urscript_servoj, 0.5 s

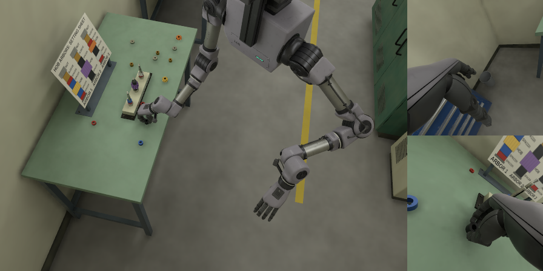R joints 1 2 57 -43 -50 92, 400 -373 20, 0 0 -100, 42 -91 0, 20, tips 15 26 125, 22 62 125, 5 61 126, -11 40 66, -27 38 60. L joints -24 56 122 30 -53 33, 408 432 305, 0 0 -100, -100 0 0, 96, tips 15 12 123, 26 -105 124, 5 -106 125, -16 -106 122, -40 -102 103. Torso joints 738. Base. Camera 958 542 1677, -38 -33 -87, -70 72 3
servoj([0.0118, 0.0308, 0.9971, -0.7582, -0.8656, 1.6074]) # right
rq_move(201) # right
set_thumb([0.015, 0.026, 0.125]) # right
set_index([0.022, 0.062, 0.125]) # right
set_middle([0.005, 0.061, 0.126]) # right
set_ring([-0.011, 0.040, 0.066]) # right
set_little([-0.027, 0.038, 0.060]) # right
servoj([-0.4108, 0.9697, 2.1239, 0.5277, -0.9337, 0.5700]) # left
rq_move(0) # left
set_thumb([0.015, 0.012, 0.123]) # left
set_index([0.026, -0.105, 0.124]) # left
set_middle([0.005, -0.106, 0.125]) # left
set_ring([-0.016, -0.106, 0.122]) # left
set_little([-0.040, -0.102, 0.103]) # left
set_torso([0.738])
set_base([0.000, 0.000, 0.0000])

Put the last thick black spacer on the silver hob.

servoj([-0.0079, 0.0312, 1.0643, -0.7310, -0.9011, 1.5657]) # right
rq_move(245) # right
set_thumb([0.017, 0.041, 0.121]) # right
set_index([0.021, 0.052, 0.123]) # right
set_middle([0.005, 0.057, 0.123]) # right
set_ring([-0.011, 0.040, 0.061]) # right
set_little([-0.027, 0.038, 0.056]) # right
